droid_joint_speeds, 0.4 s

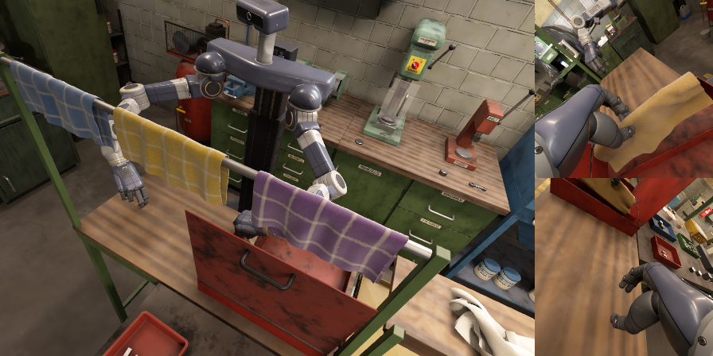R joints 40 79 -80 68 102 -68 -46, 585 -154 104, 0 0 -100, 37 93 0, 47, tips 15 16 124, 23 78 125, 7 78 125, -10 40 66, -21 39 60. L joints 44 71 -57 56 105 -100 -79, 540 239 136, -1 -21 -98, 4 98 -21, 10, tips 18 -33 124, 23 -57 125, 10 -58 126, -10 -43 56, -22 -42 51. Torso joints 558. Base. Camera 1052 449 873, -71 -24 -66, -44 89 15

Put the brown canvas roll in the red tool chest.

[0.00, -0.01, 0.00, 0.00, 0.00, 0.01, 0.00, 0.50, 0.000, 0.000, 0.000, 0.000, 0.000, 0.000, 0.000, 0.000, 0.000, 0.000, 0.000, 0.000, 0.000, 0.000, 0.000, -0.05, -0.09, -0.09, -0.13, -0.05, 0.02, -0.26, 1.00, 0.000, 0.000, 0.000, 0.000, 0.000, 0.000, 0.000, 0.000, 0.000, 0.000, 0.000, 0.000, 0.000, 0.000, 0.000, 0.005, 0.000, 0.000, 0.000]
